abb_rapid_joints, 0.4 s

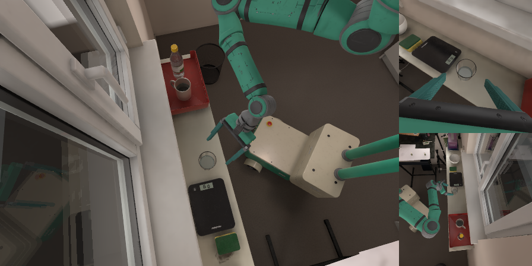R joints 0 81 -116 140 27 -74 -97, 262 437 852, 21 55 -81, 93 -37 0, 119. Camera 224 646 1686, 17 -26 -95, -85 -53 -1
MoveAbsJ [0.3,80.6,-116.1,139.6,27.4,-73.9,-96.7], vmax, fine, tool0;
g_MoveTo 118.7;

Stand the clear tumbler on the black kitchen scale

MoveAbsJ [-1.8,77.5,-118.6,132.1,24.5,-69.7,-97.9], vmax, fine, tool0;
